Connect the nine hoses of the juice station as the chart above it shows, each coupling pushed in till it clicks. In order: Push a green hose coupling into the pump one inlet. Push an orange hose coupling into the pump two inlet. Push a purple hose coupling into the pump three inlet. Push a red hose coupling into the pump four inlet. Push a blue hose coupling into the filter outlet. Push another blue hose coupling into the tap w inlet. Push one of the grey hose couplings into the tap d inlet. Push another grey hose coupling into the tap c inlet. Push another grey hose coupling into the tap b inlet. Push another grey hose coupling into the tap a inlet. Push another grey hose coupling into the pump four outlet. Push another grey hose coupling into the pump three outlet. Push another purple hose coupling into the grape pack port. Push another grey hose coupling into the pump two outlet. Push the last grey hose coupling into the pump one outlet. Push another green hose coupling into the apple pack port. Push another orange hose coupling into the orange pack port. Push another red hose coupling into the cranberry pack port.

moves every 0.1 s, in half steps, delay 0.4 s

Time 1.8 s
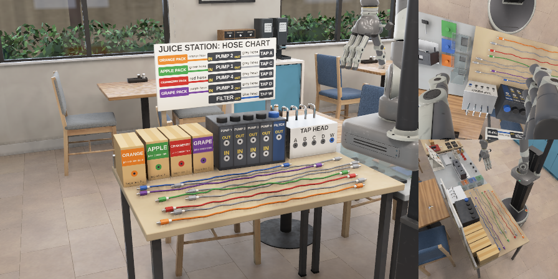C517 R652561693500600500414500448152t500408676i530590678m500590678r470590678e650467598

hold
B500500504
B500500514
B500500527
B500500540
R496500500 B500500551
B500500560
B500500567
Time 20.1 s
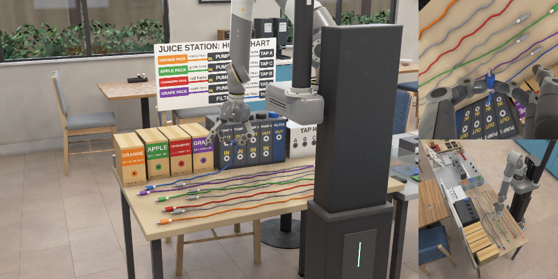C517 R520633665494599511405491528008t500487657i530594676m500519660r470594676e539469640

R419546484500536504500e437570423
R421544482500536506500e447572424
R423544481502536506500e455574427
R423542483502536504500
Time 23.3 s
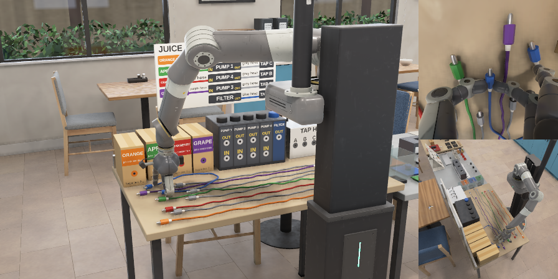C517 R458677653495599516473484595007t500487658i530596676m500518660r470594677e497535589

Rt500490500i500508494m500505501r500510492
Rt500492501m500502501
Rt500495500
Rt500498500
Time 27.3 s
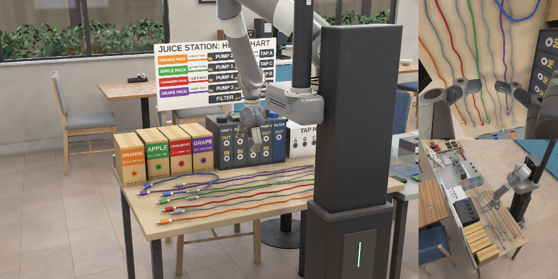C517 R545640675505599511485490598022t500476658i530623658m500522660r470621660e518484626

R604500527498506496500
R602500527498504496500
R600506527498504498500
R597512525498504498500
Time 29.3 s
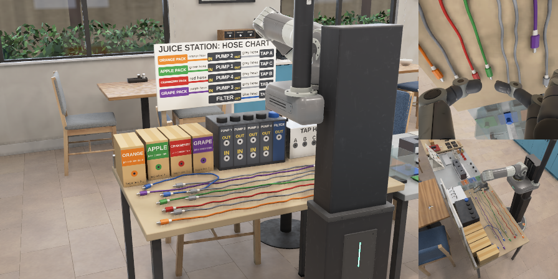C517 R638661698512599505496496600022t500476658i530623658m500522660r470624657e558524691

R494530502
R490546501
R488558501
R492556499500498500500
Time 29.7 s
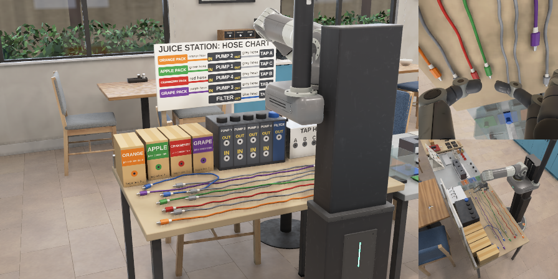C517 R638663698512599505496495600022t500476658i530623658m500522660r470624657e559525692

R496546500
R498530500
R500518498
hold
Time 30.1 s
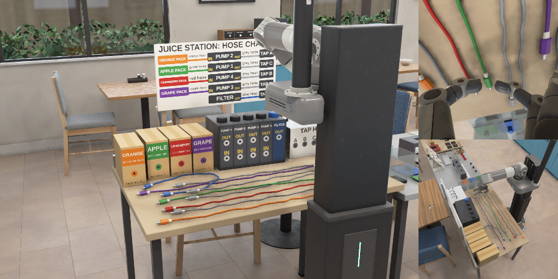C517 R636673699512599505496496600022t500476658i530623658m500522660r470624657e559533692

hold
Rt500499501
Rt500504501m500496501
hold
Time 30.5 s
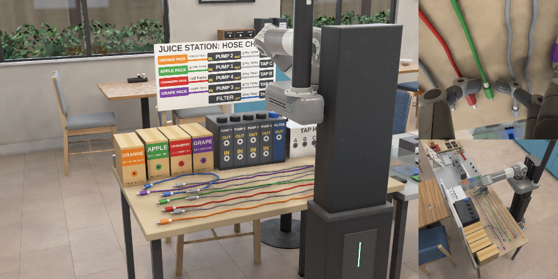C517 R636678698512599505495496600021t500477657i530623658m500522660r470624657e559539693

Rt500505500m500495500
Rt500504500m500494500
Rt500504500m500495500
Rm500495500
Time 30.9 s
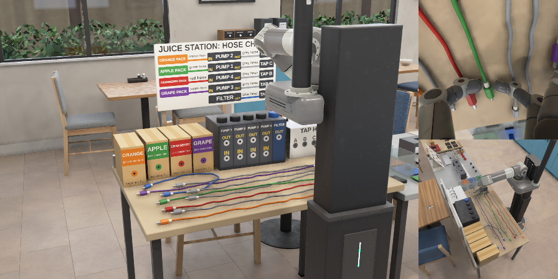C517 R636678698512599504495496600019t500478658i530623658m500520660r470624657e559539693

Rt500503498i500501499m500494497r500499501
Rt500510494i500498502m500484490r500495505
Rt500516490i500494505m500475483r500493506
Rt500517490i500491507m500474483r500493506
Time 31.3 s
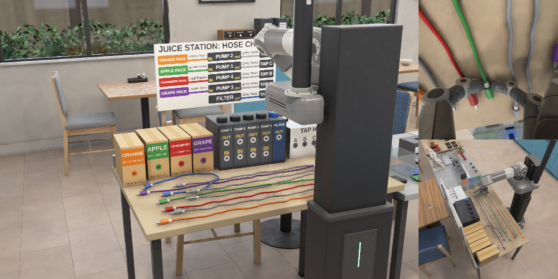C517 R636678698512599504495496600011t500481658i530623658m500515661r470624657e559539693

Ri500491507r500492506
Ri500493505r500492506
Rt500517491i500494504m500474483r500492506
Rt500517490r500492505
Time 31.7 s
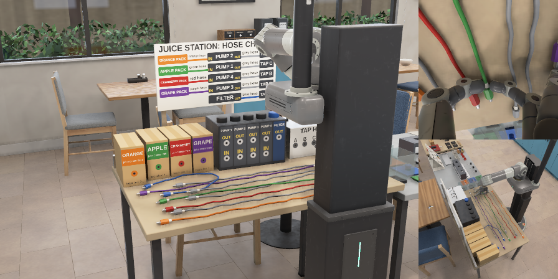C517 R636678698512599505495496600006t500482657i530617664m500512659r470618663e559539693

Ri500495503m500474482r500493504
hold
Rt500517490r500494503
Rr500494503
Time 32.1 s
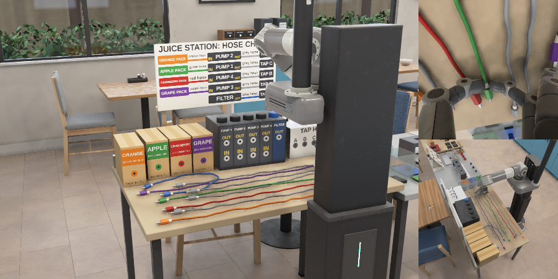C517 R636678699512599506495495600006t500482657i530612667m500512660r470609670e559539693

R500502496
R500496496i500497502r500495502
R498484496
R498468498m500473482r500496502
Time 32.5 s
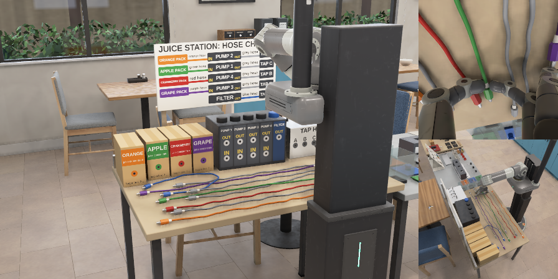C517 R636678699512599507495494600006t500483657i530611668m500512660r470601673e559539693

R492450499498496500500
R484434501498490500500
R474424500498484500500
R466416500498480500500
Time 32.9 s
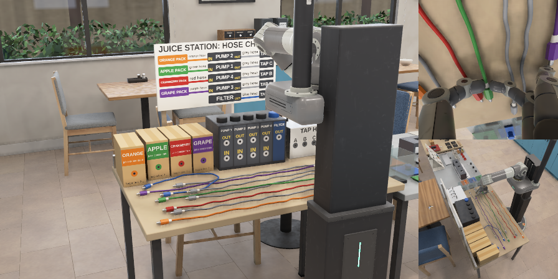C517 R636675698512599506495495600006t500483657i530605672m500512660r470597675e559537693

R462410499498476500500
R458408501498472500500
R454412501498470500500
R452416501498470502500
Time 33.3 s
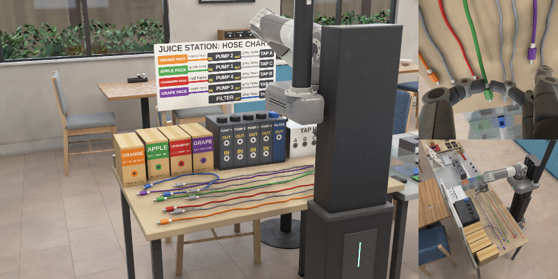C517 R632660699512599506486495599006t500483657i530603673m500512660r470595676e554525690

R450426501498470502500
R448440498498468500500
R442454498498468500500
R436466498498466500500
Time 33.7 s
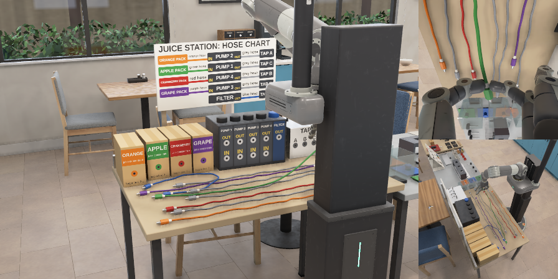C517 R622640699510599508465496594006t500483657i530603673m500512660r470595676e547505680

R434478499498466500500
R436484500498466500500e473478454
R436488498498466500500
R434490495498466500500
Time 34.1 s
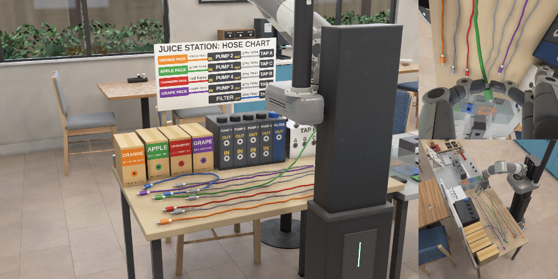C517 R607627698508599510440496580006t500483657i530603673m500512660r470595676e540486664

R434488495498464500500
R432488497500464500500
R432488499500466500500e485482457
R434488499498466500500e485486459
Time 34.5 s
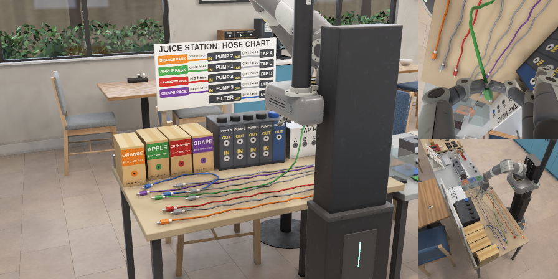C517 R595624698506599511423497564006t500483657i530603673m500512660r470595676e536482656

R436490500498466500500e491486463
R436492500500466500500e492486467
R436500498500466500500e490492473
R434514495500470500500e485504481
